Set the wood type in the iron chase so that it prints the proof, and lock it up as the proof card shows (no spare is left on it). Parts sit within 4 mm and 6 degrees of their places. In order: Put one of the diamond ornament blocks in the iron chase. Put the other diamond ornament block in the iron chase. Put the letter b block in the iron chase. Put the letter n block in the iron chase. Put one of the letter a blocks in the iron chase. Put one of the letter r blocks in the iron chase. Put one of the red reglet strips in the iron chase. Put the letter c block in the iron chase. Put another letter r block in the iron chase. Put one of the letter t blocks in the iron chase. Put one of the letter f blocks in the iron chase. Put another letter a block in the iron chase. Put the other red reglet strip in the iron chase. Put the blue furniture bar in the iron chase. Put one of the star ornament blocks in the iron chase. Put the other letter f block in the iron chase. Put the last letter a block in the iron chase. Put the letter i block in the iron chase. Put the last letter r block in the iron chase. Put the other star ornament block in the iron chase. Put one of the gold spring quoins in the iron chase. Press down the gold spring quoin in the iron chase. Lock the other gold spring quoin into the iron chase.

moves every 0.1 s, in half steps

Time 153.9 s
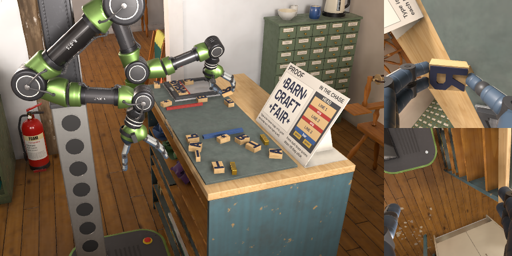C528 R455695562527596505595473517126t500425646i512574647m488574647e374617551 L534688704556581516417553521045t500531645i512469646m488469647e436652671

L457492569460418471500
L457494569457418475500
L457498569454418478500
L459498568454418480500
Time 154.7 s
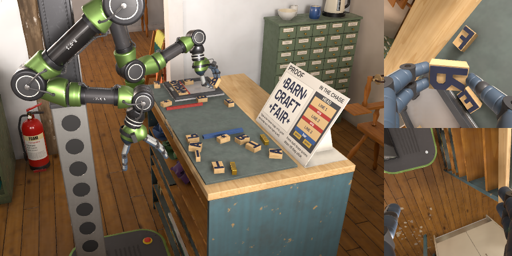C528 R455695562527596505595473517126t500425646i512574647m488574647e374617551 L520687728551581530462552423045t500531645i512469646m488469647e430653676

L462504573448414501500
L462508573448412505500
L463508575451410506500
L462510573456408505500
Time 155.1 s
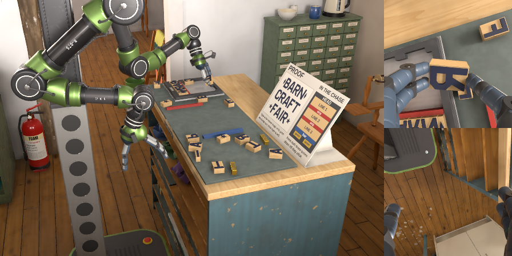C528 R455695562527596505595473517126t500425646i512574647m488574647e374617551 L514689741535590526509525404045t500531645i512469646m488469647e433651684

L462510573459406503500
L462512573462406504500
L461516571463404503500
L461518571467404505500
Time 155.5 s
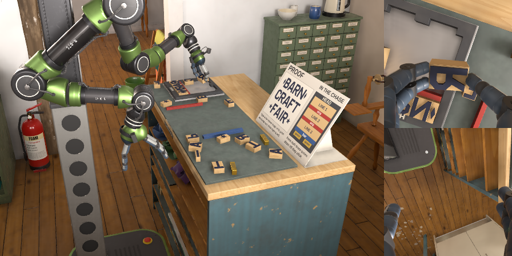C528 R455695562527596505595473517126t500425646i512574647m488574647e374617551 L507691753520596519559504420045t500531645i512469646m488469647e434650690

L460518570470402505500
L462518570474402505500
L464518572478402503500
L462518570481402503500
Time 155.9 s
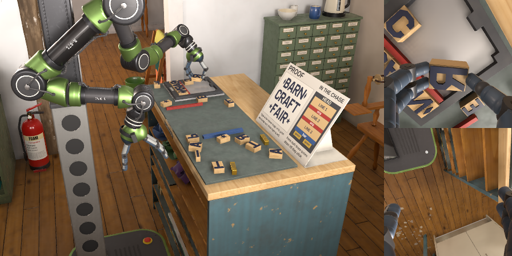C528 R455695562527596505595473517126t500425646i512574647m488574647e374617551 L500695766508599510594496465045t500531645i512469646m488469647e433649694

L462520566483404504500
L465518559489414505500
L471518550492428505500
L480516535493448504500
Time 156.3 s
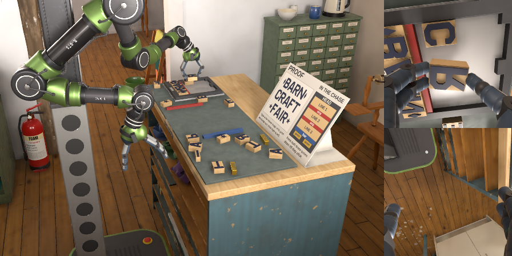C528 R455695562527596505595473517126t500425646i512574647m488574647e374617551 L495698775503600503599497512045t500531645i512469646m488469647e433648697

L485514522495466503500
L492510510498482504500
hold
hold
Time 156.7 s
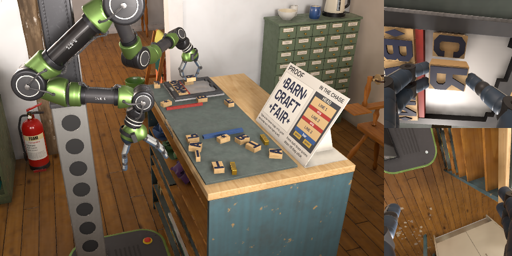C528 R455695562527596505595473517126t500425646i512574647m488574647e374617551 L492701779500600500595500532045t500531645i512469646m488469647e433647698

hold
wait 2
L499498496
L501498494
hold
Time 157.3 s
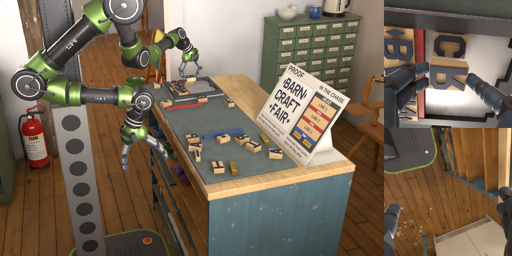C528 R455695562527596505595473517126t500425646i512574647m488574647e374617551 L492701779499600501595500532045t500531645i512469646m488469647e433647698

hold
hold
L498504494498500501500
L497510492
L497518492
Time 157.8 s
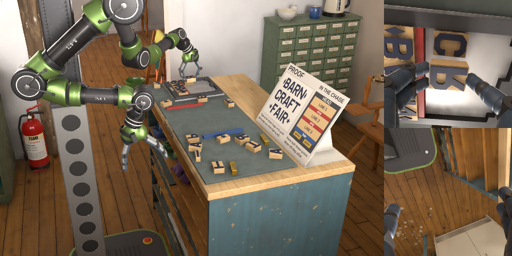C528 R455695562527596505595473517126t500425646i512574647m488574647e374617551 L492701778499600500595501532045t500531645i512469646m488469647e433647698

L498522494
L498526497
L499526498
L498522501
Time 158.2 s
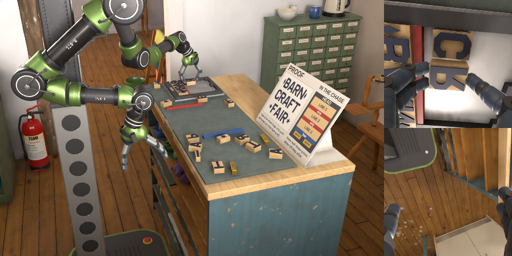C528 R455695562527596505595473517126t500425646i512574647m488574647e374617551 L492706778499600500595501532045t500531645i512469646m488469647e433647698

L498516504
L496510505
L497504507
hold
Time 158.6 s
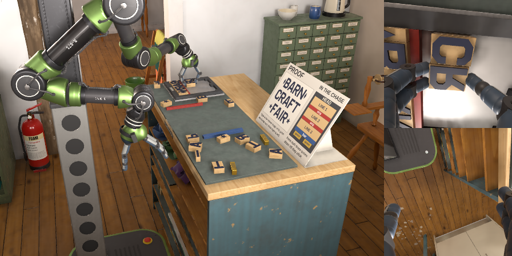C528 R455695562527596505595473517126t500425646i512574647m488574647e374617551 L492708779499600500595501532045t500531645i512469646m488469647e433647698

hold
hold
L499498498
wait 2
Lt500495499i500505499m500505499
Lt500499500i500501500m500500501
Lt500501500i500498500m500498500
Lt500502500i500497500m500497500
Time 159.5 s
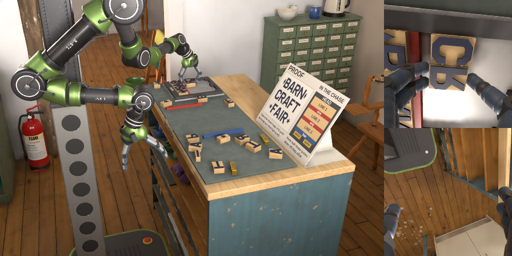C528 R455695562527596505595473517126t500425646i512574647m488574647e374617551 L492708779499600500595501532049t500533645i512467647m488467647e434647699

Lt500503500i500497500m500497500
hold
Li500498500m500497500
hold
L499494498i500498500
L499484498
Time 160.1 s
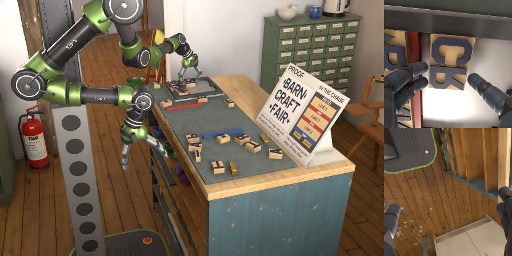C528 R455695562527596505595473517126t500425646i512574647m488574647e374617551 L492708780499600500595501532053t500535645i512465647m488466647e434647699

L499468498m500497500
L499454498t500501500m500499500
L501452494502502499500
L501460487503508498500m500501500
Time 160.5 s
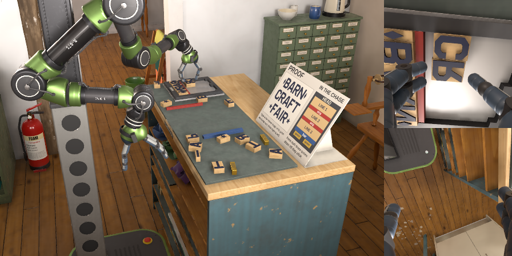C528 R455695562527596505595473517126t500425646i512574647m488574647e374617551 L492702780499600500595501532055t500536645i512464647m488464647e433647698

L504472473505522497500
L506478455507538496500
L509480434509556496500
L511480414511574495500
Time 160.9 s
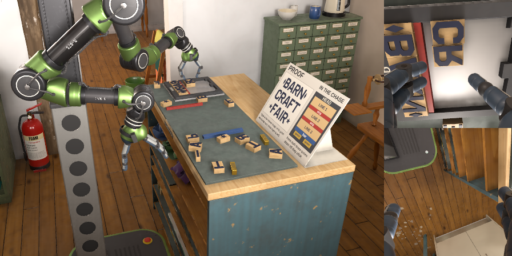C528 R455695562527596505595473517126t500425646i512574647m488574647e374617551 L493698775501600503598498518055t500536645i512464647m488464647e431649694

L511480400514586496500
L512480394516594495500
L511478392518596495500
L512476394523596495500
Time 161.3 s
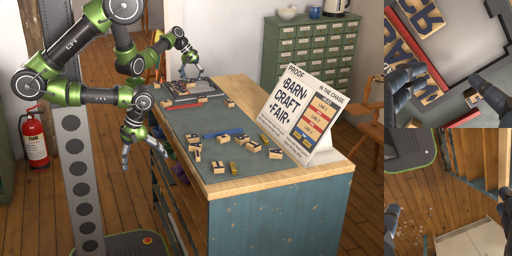C528 R455695562527596505595473517126t500425646i512574647m488574647e374617551 L495695756508599511592497461055t500536645i512464647m488464647e428652685

L512476394526596492500
L512478391527596494500
L511480390530594495500
L512484391532594494500
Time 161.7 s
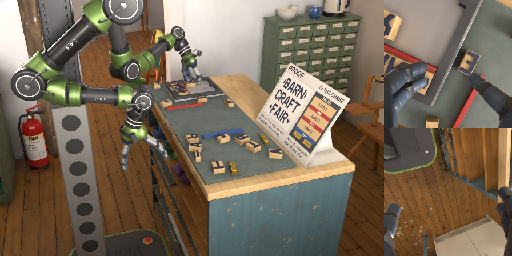C528 R455695562527596505595473517126t500425646i512574647m488574647e374617551 L497691739521596520557505418055t500536645i512464647m488464647e423654676

L511486392534592494500
L509488394538592492500
L507488395541590490500
L508488396543588489500
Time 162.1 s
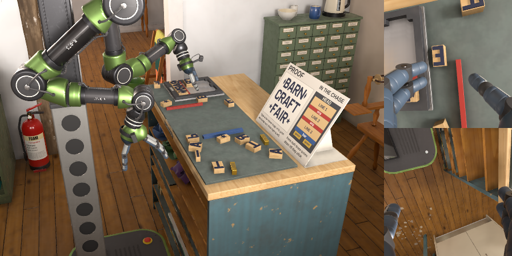C528 R455695562527596505595473517126t500425646i512574647m488574647e374617551 L499688721538589526508524403055t500536645i512464647m488464647e416655667

L508490396544588490500
L512492399543586493500
L514494397541586497500
L513496396542584501500
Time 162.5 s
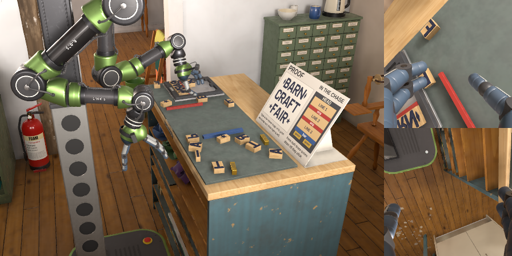C528 R455695562527596505595473517126t500425646i512574647m488574647e374617551 L502687703555580524463549421055t500536645i512464647m488464647e407654661

L513500396540584502500
L511500397540582502500
L512500399540582502500
L512498399541582504500
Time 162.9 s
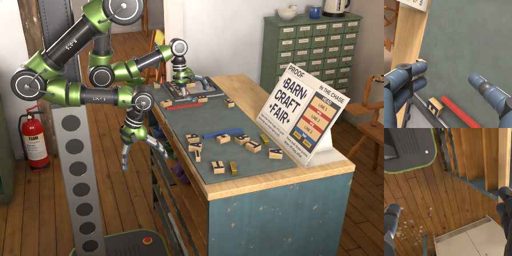C528 R455695562527596505595473517126t500425646i512574647m488574647e374617551 L504687685563577514432563461055t500536645i512464647m488464647e401653662

L512498399539582505500
L514498397539580505500
L515500399538580504500
L514500397541582504500
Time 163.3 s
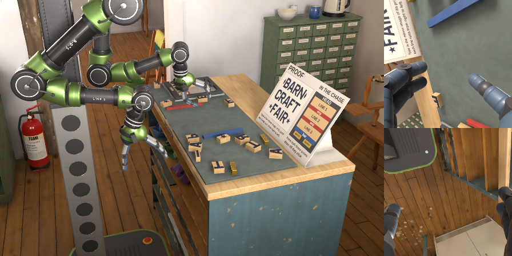C528 R455695562527596505595473517126t500425646i512574647m488574647e374617551 L506686668565576501424564512055t500536645i512464647m488464647e401653666

L514502397541582504500
L514502397541582504500
L515504399540582507500
L517506398540584510500
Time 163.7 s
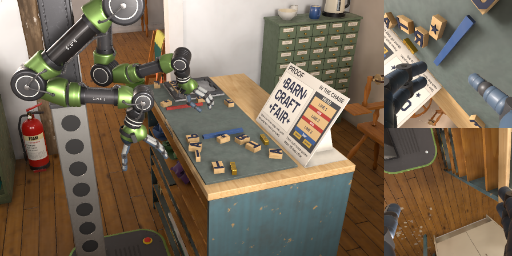C528 R455695562527596505595473517126t500425646i512574647m488574647e374617551 L509687650560579490441553561055t500536645i512464647m488464647e406654669

L518508397542584516500
L518510397541586519500
L518510397542586520500
L517510398540588521500
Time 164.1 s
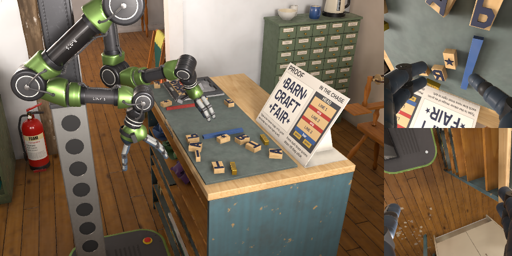C528 R455695562527596505595473517126t500425646i512574647m488574647e374617551 L512689632545588484477529593055t500536645i512464647m488464647e417655665

L517512398539590520500
L517514395537592516500
L517518395533592514500
L516520396530592513500
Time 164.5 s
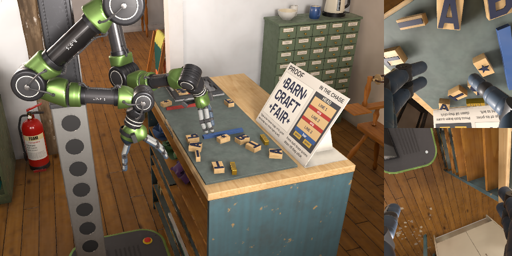C528 R455696561527596505595473517126t500425646i512574647m488574647e374617551 L514691614526595486527507596055t500536645i512464647m488464647e428653657

L514522397528594513500
L512522399528594513500
L512522399525596512500
L511522397521596510500
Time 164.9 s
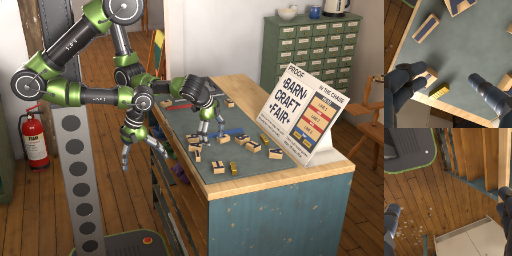C528 R455696561527596505595473517126t500425646i512574647m488574647e374617551 L516696597512599492574497568055t500536645i512464647m488464647e435651648

L511522404517588511500
L510522417512576511500
L508522435509560511500
L505520456505542508500
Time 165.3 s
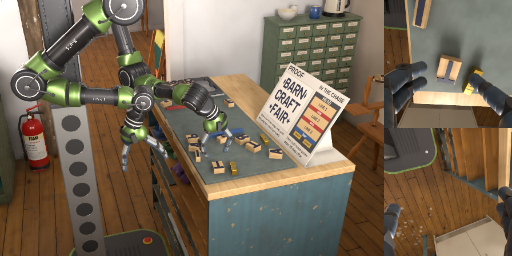C528 R455696561527596505595473517126t500425646i512574647m488574647e374617551 L518699582502600499597498526055t500536645i512464647m488464647e440648640

L503516476503524505500
hold
hold
L498500501498502501500
